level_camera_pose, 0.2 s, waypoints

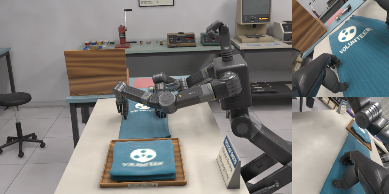R 75 762 2072, 0 100 0, 0 0 -100, 60, tips 15 9 124, 21 84 125, 4 84 125, -13 85 122, -27 87 109. L -154 763 2073, 0 100 -1, 0 -1 -100, 59, tips 15 -10 124, 21 -84 125, 4 -84 125, -13 -85 121, -28 -87 109. Base. Camera 783, -1 30 95, 100 4 0
R519690768500600500500500400060t500500500i500500500m500500500r500500500l500500500 L461691768500600499500499400059t500500500i500500500m500500500r500500500l500500500 B500500500

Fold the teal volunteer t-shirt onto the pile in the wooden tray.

R519692768500600500500500400060i500499500r500499500 L461692768500600499500499400059i500501500
